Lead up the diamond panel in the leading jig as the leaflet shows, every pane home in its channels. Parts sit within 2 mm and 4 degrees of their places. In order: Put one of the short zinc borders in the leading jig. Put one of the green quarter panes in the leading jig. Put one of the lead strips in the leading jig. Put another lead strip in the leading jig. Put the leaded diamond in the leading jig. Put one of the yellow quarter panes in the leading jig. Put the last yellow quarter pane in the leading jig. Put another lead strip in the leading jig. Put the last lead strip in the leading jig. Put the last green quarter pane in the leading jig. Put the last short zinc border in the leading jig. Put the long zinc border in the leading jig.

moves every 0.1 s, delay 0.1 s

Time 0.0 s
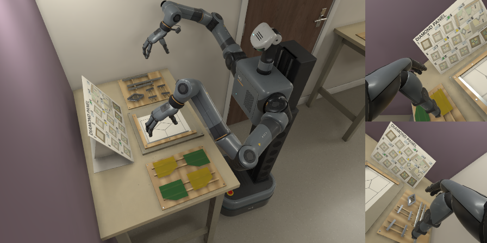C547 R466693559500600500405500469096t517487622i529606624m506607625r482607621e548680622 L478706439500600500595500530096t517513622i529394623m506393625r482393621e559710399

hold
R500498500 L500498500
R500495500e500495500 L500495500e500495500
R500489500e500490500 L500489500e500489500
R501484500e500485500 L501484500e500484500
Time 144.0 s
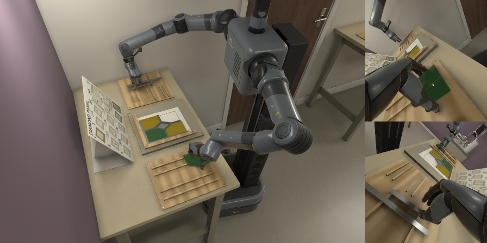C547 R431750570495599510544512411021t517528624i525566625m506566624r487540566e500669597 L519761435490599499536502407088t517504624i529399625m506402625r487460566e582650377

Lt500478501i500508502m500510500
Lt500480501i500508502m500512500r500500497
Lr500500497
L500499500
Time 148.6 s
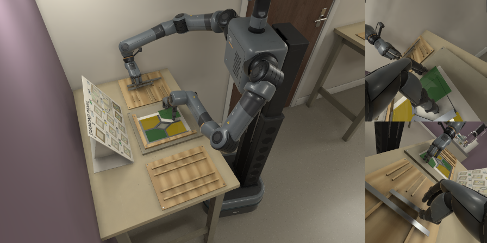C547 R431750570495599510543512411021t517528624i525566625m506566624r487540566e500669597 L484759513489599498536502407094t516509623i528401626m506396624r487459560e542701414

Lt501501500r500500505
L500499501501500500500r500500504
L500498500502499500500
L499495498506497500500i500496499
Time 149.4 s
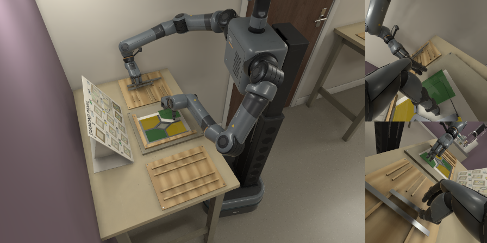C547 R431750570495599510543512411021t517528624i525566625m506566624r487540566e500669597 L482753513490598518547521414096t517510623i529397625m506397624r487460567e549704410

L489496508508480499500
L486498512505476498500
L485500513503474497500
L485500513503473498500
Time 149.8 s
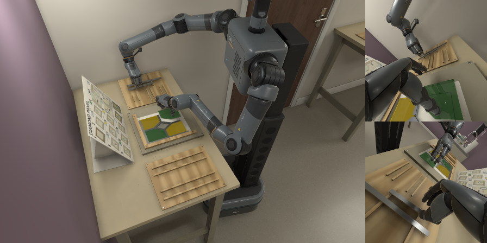C547 R431750570495599510544512411021t517528624i525566625m506566624r487540566e500669597 L476752517486596523573526437096t517510623i529397625m506397624r487460567e560715423

L485500513503473498500e521521551
L485500513504473498500e510513544
R500500500 L485500514504473499500e501506535
L486500514503474500500e494501530
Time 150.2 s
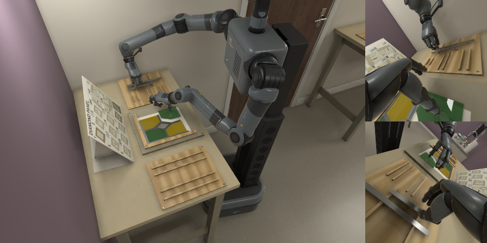C547 R431750570495599510543512411021t517528624i525566625m506566624r487540566e500669597 L469752522481596522592525471096t517510623i529397625m506397624r487460567e565722442

L486499513503475500500e488499525
L489499511503481500500e485497516
L492499508502487501500e486496508
L496500504501493501500e492497503
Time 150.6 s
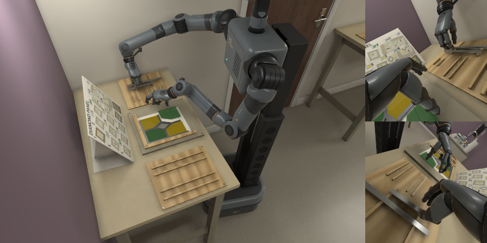C547 R431750570495599510543512411021t517528624i525566625m506566624r487540566e500669597 L464752527475595520597526500096t517510623i529397625m506397624r487460567e560720449

hold
hold
hold
L500502499
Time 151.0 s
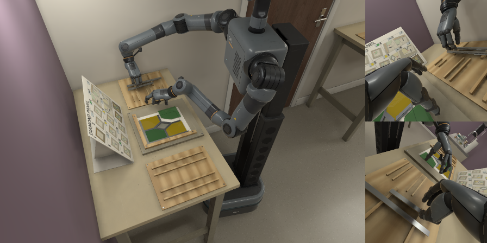C547 R431750570495599510543512411021t517528624i525566625m506566624r487540566e500669597 L463752527474594520596526502096t517510623i529397625m506397624r487460567e559720450

L500505498
L500508495
L502508493
L504506489
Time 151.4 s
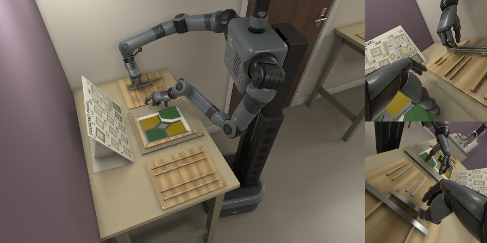C547 R431750570495599510544512411021t517528624i525566625m506566624r487540566e500669597 L463755525474595520597526502096t517510623i529397625m506397624r487460567e560721448

L506502486e502500482
L507500485e498498476
L506500486e500498481
L505500488e504499488
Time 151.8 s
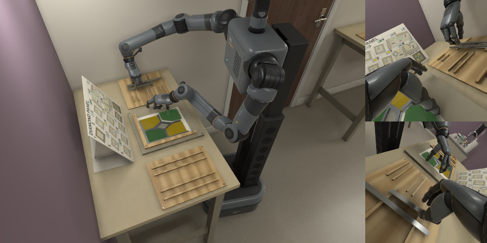C547 R431750570495599510544512411021t517528624i525566625m506566624r487540566e500669597 L466756519474594520596526502096t517510623i529397625m506397624r487460567e561720440

L504499491
L503500495
L502500498
hold
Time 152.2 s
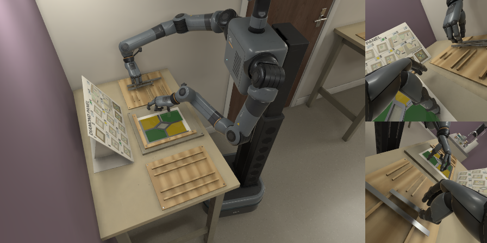C547 R431750570495599510543512411021t517528624i525566625m506566624r487540566e500669597 L467755517474594520596526502095t518508623i529397625m506397624r487460567e562720438

L501498500
L504494501t498502499
L510491501
L522492499
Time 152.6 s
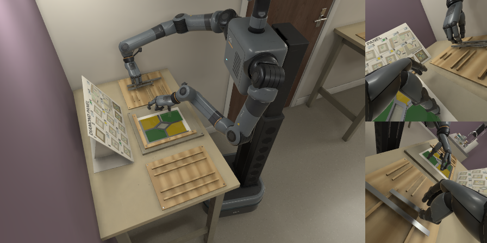C547 R431750570495599510544512411021t517528624i525566625m506566624r487540566e500669597 L469753517474595520597526502096t517510623i529397625m506397624r487460567e563720438

L532496496e528505494
L536500494t501500500
L533502492
L521506494
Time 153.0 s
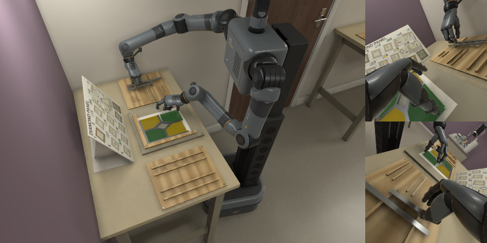C547 R431750570495599510544512411021t517528624i525566625m506566624r487540566e500669597 L483753514474594520596526502096t517510623i529397625m506397624r487460567e575722434

L508509496
L497508496
L490504496
L489501496
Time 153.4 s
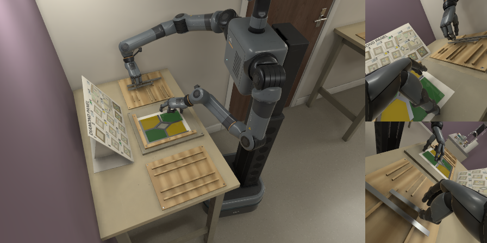C547 R431750570495599510544512411021t517528624i525566625m506566624r487540566e500669597 L483755513474595520596526502096t517510623i529397625m506397624r487460567e577722433

L491500496
L494499497
L496499498
hold
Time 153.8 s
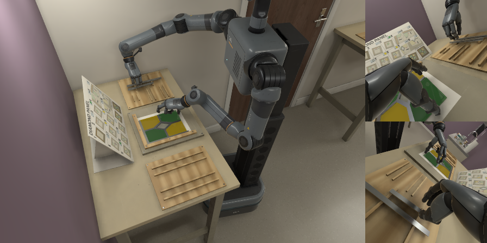C547 R431750570495599510543512411021t517528624i525566625m506566624r487540566e500669597 L480755511474595520597526502096t517510622i529397625m506397624r487460567e575721433

L501500500
L503500501
L506497502
L507490502
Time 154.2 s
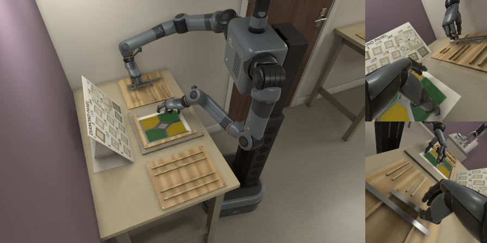C547 R431750570495599510543512411021t517528624i525566625m506566624r487540566e500669597 L482755512474595520597526502096t517510622i529397625m506397624r487460567e576722433

L506484502
L504483502e498500499
L503485502e496499499
L501491501
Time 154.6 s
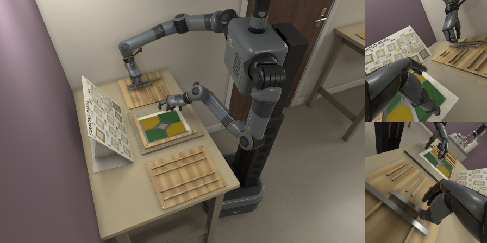C547 R431750570495599510544512411021t517528624i525566625m506566624r487540566e500669597 L484748513474594520596526502096t517510622i529397625m506397624r487460567e576722432

hold
L500499500
hold
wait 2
L501497499
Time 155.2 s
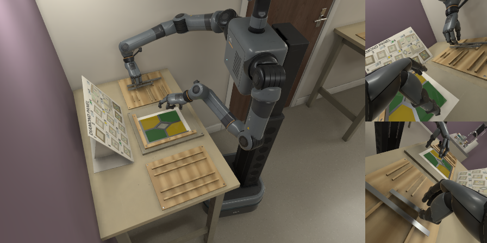C547 R431750570495599510544512411021t517528624i525566625m506566624r487540566e500669597 L484747513474595520597526502096t517510622i529397625m506397624r487460567e575721433

L501493497
L502487491499499499500
L502483483499497498500
L503482471498496497500
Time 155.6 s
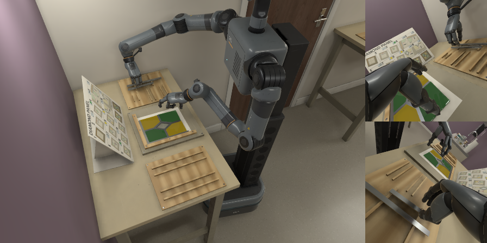C547 R431750570495599510543512411021t517528624i525566625m506566624r487540566e500669597 L484742509475595519597525504096t517510622i529397625m506397624r487460567e576721431

L504484461498495496500
L506487452497494496500e512493477
L507491445497493495500e515491473
L507495441497492494500e518489473
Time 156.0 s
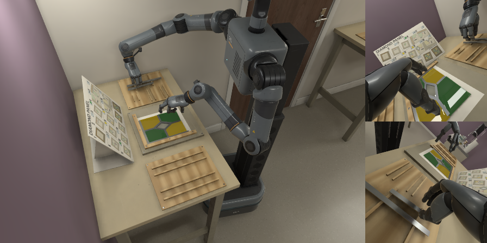C547 R431750570495599510543512411021t517528624i525566625m506566624r487540566e500669597 L486737489479597513597519511096t517510622i529397625m506397624r487460567e582718422

L507498441496492494500
L507500441496493494500
R500501500 L507500442497493494500
R500506500 L507500442497492494500e518483477
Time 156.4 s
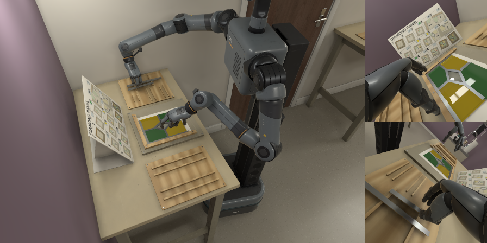C547 R431750570495599510543512411021t517528624i525566625m506566624r487540566e500669596 L489737463487599507597511521096t517510622i529397625m506397624r487460567e591712411

R500511500 L507500442497492494500
R500516500 L506500443497493494500
R500518501 L506501445497494494500
R500515500 L505500453497494495500
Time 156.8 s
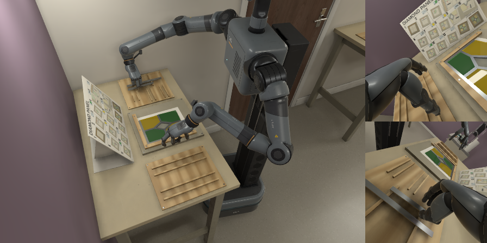C547 R431756570495599510544511411021t517528624i525566625m506566624r487540566e500673593 L492737438495600502595504531096t517510622i529397625m506397624r487460567e598705403

R500509500 L504499462498495496500e507487489
R500504501 L502499473498497497500
L502499483499498498500
L501500492
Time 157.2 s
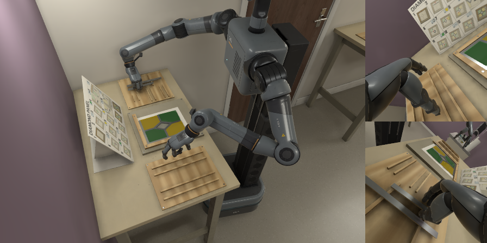C547 R431759570495599510543512411022t517528624i525566625m506566624r487540566e499674592 L493737425500600500593500536096t517510622i529397625m506397624r487460567e600701399

R500500500
hold
hold
Rt500506500i499494500
hold
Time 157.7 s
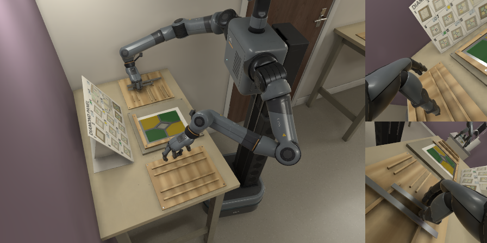C547 R431759570495599510543512411020t517528624i525565625m506566624r487540566e499674592 L493737425500600500593500536096t517510622i529397625m506397624r487460567e600700399

Ri499494500
Rt500505500i499494500 L500499500
Rt500504500i499494500
Rt500503499i500497499m500498500
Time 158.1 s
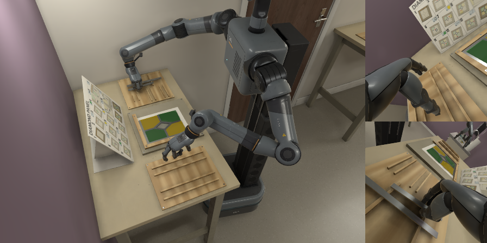C547 R431759570495599510543512411012t517533624i525559626m506566624r487540566e499674592 L493737425500600500593500536096t517510622i529397625m506397624r487460567e600700399

Rt501511496i500494497m500495498r500500498
Rt502518493i499491496m500491497r500500497
Rt503519493i499490496
Ri499488496m500492497r500500497
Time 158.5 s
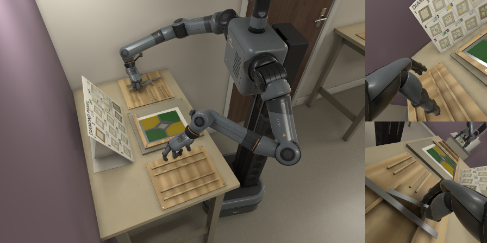C547 R431759570495599510544512411007t516537622i525559625m506563624r487540564e499674592 L493737425500600500593500536096t517510622i529397625m506397624r487460567e600700399

Ri499487495r500500497
hold
Rr500500497
hold
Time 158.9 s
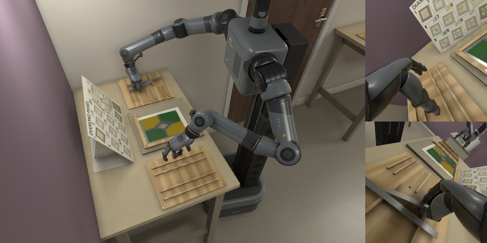C547 R431759570495599510544512411007t516537622i525558625m506563624r487540561e499674592 L493737425500600500593500536096t517510622i529397625m506397624r487460567e600700399

R500497501
R500493500r500501498e500493505
R504488497500503500500
R510481491500508500500 L500500500
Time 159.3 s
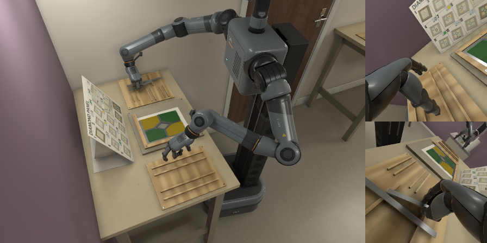C547 R431756570495599511542512410006t516537623i525558625m506562623r487541558e500671595 L493737425500600500593500536096t517510622i529397625m506397624r487460567e600700399

R520478482500513500500r500501498
R531480473500519500500
R541486467500524500500
R545493464500527500500e528479532
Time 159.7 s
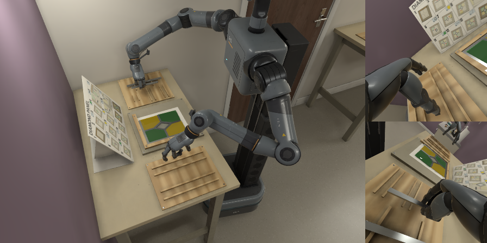C547 R443748559497599513517513402006t516537623i525558625m506562623r487542556e511664611 L493737425500600500593500536096t517510622i529397625m506397624r487460567e600700399

R544499463499528500500e522480523
R543501462499529500500e520485518
R544501462499529500500e517494513
R545501461499528500500e519511511
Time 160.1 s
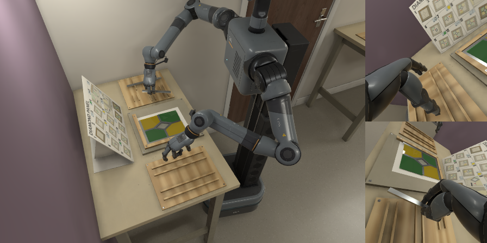C547 R462748543502599513475514404006t516537623i525558625m506562623r486542556e519658618 L493737425500600500593500536096t517510622i529397625m506397624r487460567e600700399

R545501461499527500500e519525508
R545500461499528500500e518535503
R545499460499529500500
R544499461499529501500
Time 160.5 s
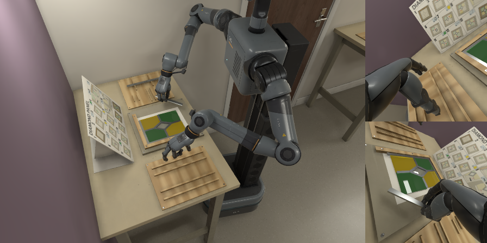C547 R482748526508599510439513422006t516537623i525558625m506562623r486542556e527672620 L493737425500600500593500536096t517510622i529397625m506397624r487460567e600700399

R542501463500528501500
R538504466500526501500t504517493m500495498r500501500
R532509471500522500500
R525513478500517500500
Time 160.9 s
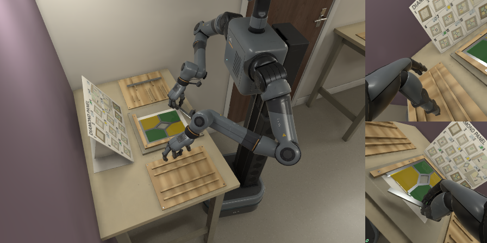C547 R498749511510599506414512450006t517537622i525558625m506562623r486543556e532694610 L493737425500600500593500536096t517510622i529397625m506397624r487460567e600700399

R518513485500511500500
R511510491500506500500
R507506495500503500500
hold
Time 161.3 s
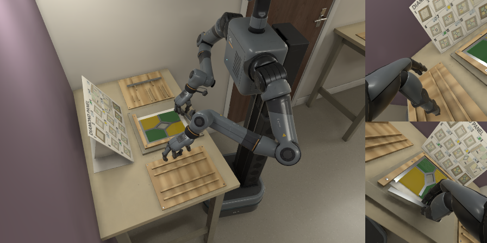C547 R504754507511599505409512461006t517537622i525558625m506562623r486543556e536702604 L493737425500600500593500536096t517510622i529397625m506397624r487460567e600700399

hold
hold
R499504500
R499507500e498500499
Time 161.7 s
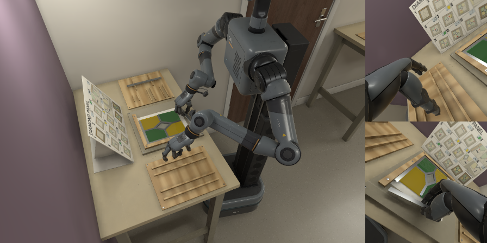C547 R504754506511599505409512461006t517537622i525558625m506562623r486543556e536702604 L493737425500600500593500536096t517510622i529397625m506397624r487460567e600700399

R499508500e498500499
R499507500e499500499
R499504500500501500500
R500501500
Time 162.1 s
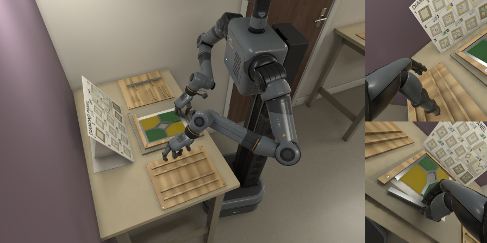C547 R503757506511599505408512462006t517537622i525558625m506562623r486543556e535702604 L493737425500600500593500536096t517510622i529397625m506397624r487460567e600701399

hold
hold
Rt502508498i499493498m500498500
Rt500501500i500499500m500499500
Rt500499500i500501500m500501500
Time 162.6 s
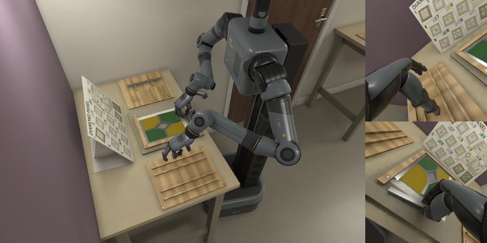C547 R503757506511599505408512462008t517536623i525559625m506562624r486543556e536702603 L493737425500600500593500536096t517510622i529397625m506397624r487460567e600701399

Rt500499500i500502500m500502500
Rt500499500m500503500
Rt500498500i500503500m500503500
Rt500492500i501509499m500506500r500498504
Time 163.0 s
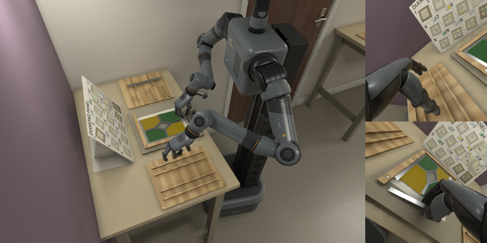C547 R503757506511599505408512462012t517534623i525561625m506565624r486543556e536702603 L493737425500600500593500536096t517510622i529397625m506397624r487460567e600701399

Ri501508499r500497506
Rt500493501i500505500m500502501r500498507
Rr500499506
R500500500500500501500r500500504
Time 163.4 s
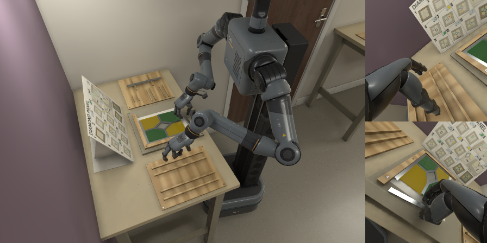C547 R503757506511599505408512462026t517526624i526569625m506569624r487540564e536702603 L493737425500600500593500536096t517510622i529397625m506397624r487460567e600701399

R500499500499500502500r500500503
R501499499498500505500
R503499497495500511500
R505499496493500516500
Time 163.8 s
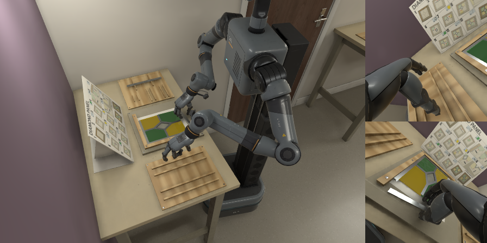C547 R503757506502600501408502462026t517525624i525569625m506568625r487540566e538703605 L493737425500600500593500536096t517510622i529397625m506397624r487460567e600701399

R506498495492500518500
R506498495491500519500
R505499494491500519500e515502503
R502500493493499516500
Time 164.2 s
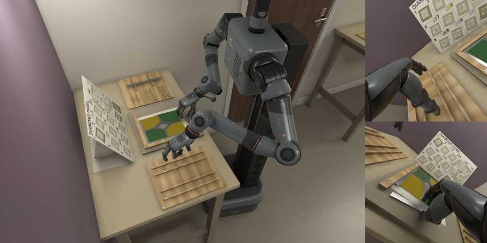C547 R505756503475596490411473463026t517525624i525568625m506568625r487540566e546704606 L493737425500600500593500536096t517510622i529397625m506397624r487460567e600700399

R496501492495499510500
R491501491497500505500
R487500490
R487499491
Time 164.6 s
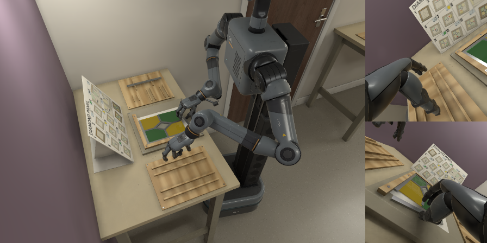C547 R501756499465593485415462464026t517525624i525568625m506568625r487540566e546706604 L493737425500600500593500536096t517510622i529397625m506397624r487460567e600700399

R489500493
R492500495
R495500497t501502499
hold
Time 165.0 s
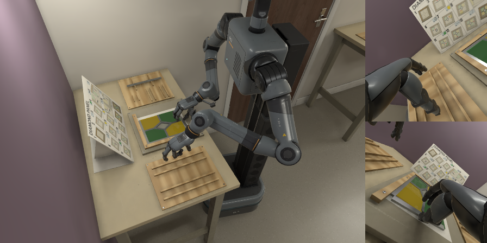C547 R498756497466593485414463464030t515521624i525568625m506568625r487540566e544707602 L494736425500600500593500536096t517510622i529397625m506397624r487460567e600700399

Rt502506499
R499501500t502507499
R502500502t503508499
R504496503t503509499
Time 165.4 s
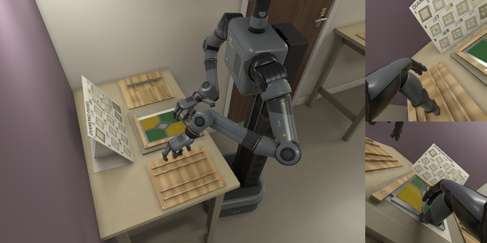C547 R499756497466593485414463464028t516523624i525568625m506568625r487540566e545707602 L493737425500600500593500536096t517510622i529397625m506397624r487460567e600700399

R506488503t502507499
R506483503t500501500e499496505
R504482503t499497501e497496504
R502487502e499497502
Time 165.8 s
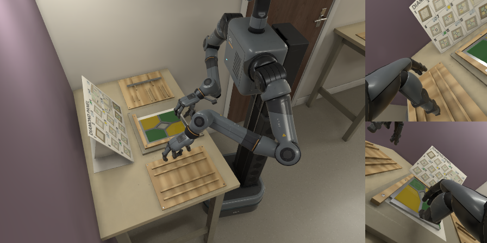C547 R501750499465593485414462464023t518528623i525568625m506568625r487540566e545705604 L493737425500600500593500536096t517510622i529397625m506397624r487460567e600701399

R501493500
hold
hold
hold
R503503497
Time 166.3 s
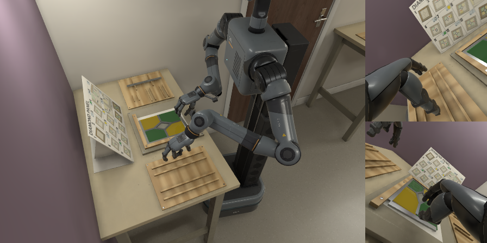C547 R501748499465593485414462464026t517526624i525568625m506568625r487540566e545705605 L493737425500600500593500536096t517510622i529397625m506397624r487460567e600700399

R506506492500501500500
R510510486
R512513483500501500500
R510515487500501500500
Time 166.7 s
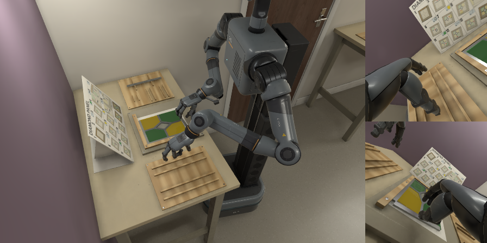C547 R504751494465593486414462465026t517526624i525568625m506568625r487540566e547710599 L493737425500600500593500536096t517510622i529397625m506397624r487460567e600700399

R505514492
R499510497
R495505499500500500500
R493502500e494499499
